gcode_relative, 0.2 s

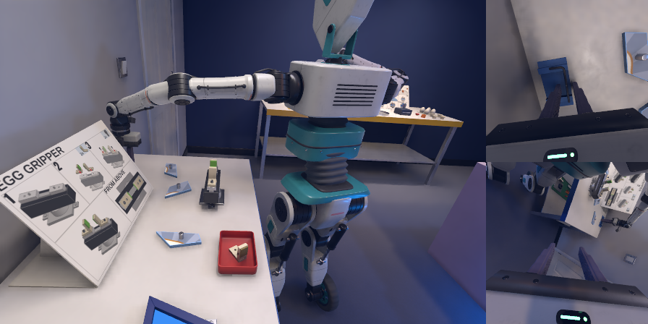R 373 -85 334, 1 68 -73, 0 73 68, 60. L 271 765 19, -1 0 -100, -26 -96 0, 30. Base. Camera -708 623 517, 84 -32 -43, -32 -94 8

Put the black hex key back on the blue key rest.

G4 P0
